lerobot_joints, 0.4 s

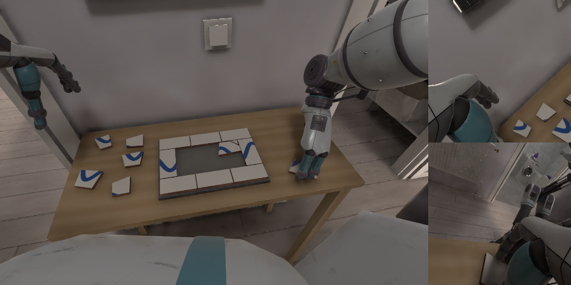R joints -22 130 17 98 -43 77 30, 559 -453 26, 1 -1 -100, -95 31 -1, 45, tips 22 27 153, 29 90 154, 6 94 154. L joints 90 55 -43 141 56 -105 66, 571 185 225, 0 0 -100, -100 0 0, 119, tips 21 14 152, 30 -130 154, 6 -130 154. Torso joints 379. Camera 153 -208 525, 70 4 -71, 4 -100 -1
{"right_j1.pos": -22.4, "right_j2.pos": 129.7, "right_j3.pos": 17.4, "right_j4.pos": 98.0, "right_j5.pos": -43.0, "right_j6.pos": 77.2, "right_j7.pos": 30.5, "right_grip.pos": 38, "right_thumb_x.pos": 21.5, "right_thumb_y.pos": 26.9, "right_thumb_z.pos": 153.1, "right_index_x.pos": 29.4, "right_index_y.pos": 90.4, "right_index_z.pos": 154.1, "right_middle_x.pos": 5.6, "right_middle_y.pos": 94.0, "right_middle_z.pos": 154.3, "left_j1.pos": 89.7, "left_j2.pos": 54.6, "left_j3.pos": -42.9, "left_j4.pos": 140.6, "left_j5.pos": 56.4, "left_j6.pos": -105.0, "left_j7.pos": 65.7, "left_grip.pos": 100, "left_thumb_x.pos": 21.4, "left_thumb_y.pos": 13.5, "left_thumb_z.pos": 151.9, "left_index_x.pos": 29.9, "left_index_y.pos": -129.6, "left_index_z.pos": 153.6, "left_middle_x.pos": 5.8, "left_middle_y.pos": -130.1, "left_middle_z.pos": 154.5, "t1.pos": 379.0}

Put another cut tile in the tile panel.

{"right_j1.pos": -22.5, "right_j2.pos": 129.7, "right_j3.pos": 17.4, "right_j4.pos": 98.0, "right_j5.pos": -43.0, "right_j6.pos": 77.2, "right_j7.pos": 30.5, "right_grip.pos": 28, "right_thumb_x.pos": 21.5, "right_thumb_y.pos": 34.2, "right_thumb_z.pos": 152.4, "right_index_x.pos": 29.4, "right_index_y.pos": 85.5, "right_index_z.pos": 154.3, "right_middle_x.pos": 5.6, "right_middle_y.pos": 90.7, "right_middle_z.pos": 154.3, "left_j1.pos": 89.7, "left_j2.pos": 54.6, "left_j3.pos": -42.9, "left_j4.pos": 140.6, "left_j5.pos": 56.4, "left_j6.pos": -105.0, "left_j7.pos": 65.7, "left_grip.pos": 100, "left_thumb_x.pos": 21.4, "left_thumb_y.pos": 13.5, "left_thumb_z.pos": 151.9, "left_index_x.pos": 29.9, "left_index_y.pos": -129.6, "left_index_z.pos": 153.6, "left_middle_x.pos": 5.8, "left_middle_y.pos": -130.1, "left_middle_z.pos": 154.5, "t1.pos": 379.0}
